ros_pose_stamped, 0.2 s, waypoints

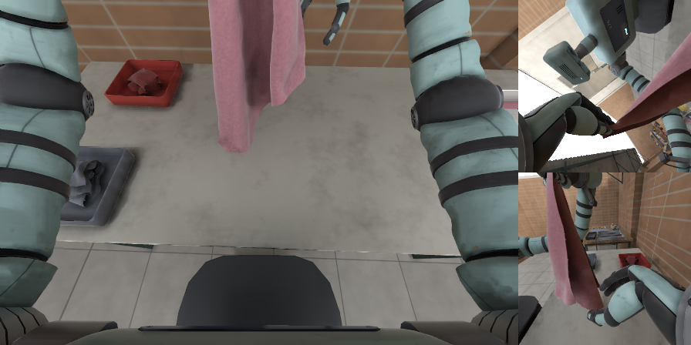R 551 -97 287, -69 25 -68, 39 92 -6, 35, tips 12 16 105, 18 63 105, 4 63 105. L 478 30 469, 23 -95 -21, 97 24 -1, 0, tips 9 -38 105, 18 -40 105, 1 -41 106. Base. Head 0 49. Camera 193 0 450, 46 0 -89, 0 -100 0
right_pose: {position: {x: 0.5507, y: -0.0975, z: 0.2867}, orientation: {x: -0.193, y: -0.896, z: -0.053, w: 0.397}}
right_gripper: {position: 0.0348}
right_thumb: {thumb_x: 0.0125, thumb_y: 0.0157, thumb_z: 0.1046}
right_index: {index_x: 0.0177, index_y: 0.0631, index_z: 0.1052}
right_middle: {middle_x: 0.0037, middle_y: 0.0631, middle_z: 0.1053}
left_pose: {position: {x: 0.4781, y: 0.0296, z: 0.4693}, orientation: {x: 0.478, y: 0.613, z: -0.390, w: 0.494}}
left_gripper: {position: 0.0000}
left_thumb: {thumb_x: 0.0090, thumb_y: -0.0378, thumb_z: 0.1047}
left_index: {index_x: 0.0181, index_y: -0.0400, index_z: 0.1048}
left_middle: {middle_x: 0.0014, middle_y: -0.0411, middle_z: 0.1060}
base: {forward: 0.0000, left: 0.0000, turn_left: 0.000}
head: {pan: 0.000, tilt: 0.849}

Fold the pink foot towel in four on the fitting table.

right_pose: {position: {x: 0.5406, y: -0.0952, z: 0.2830}, orientation: {x: -0.193, y: -0.895, z: -0.053, w: 0.398}}
right_gripper: {position: 0.0344}
right_thumb: {thumb_x: 0.0126, thumb_y: 0.0154, thumb_z: 0.1047}
right_index: {index_x: 0.0176, index_y: 0.0632, index_z: 0.1052}
right_middle: {middle_x: 0.0037, middle_y: 0.0628, middle_z: 0.1053}
left_pose: {position: {x: 0.4782, y: 0.0286, z: 0.4698}, orientation: {x: 0.475, y: 0.617, z: -0.386, w: 0.495}}
left_thumb: {thumb_x: 0.0145, thumb_y: -0.0599, thumb_z: 0.0959}
left_index: {index_x: 0.0162, index_y: -0.0258, index_z: 0.0987}
left_middle: {middle_x: 0.0043, middle_y: -0.0328, middle_z: 0.1019}
base: {forward: 0.0000, left: 0.0006, turn_left: 0.000}
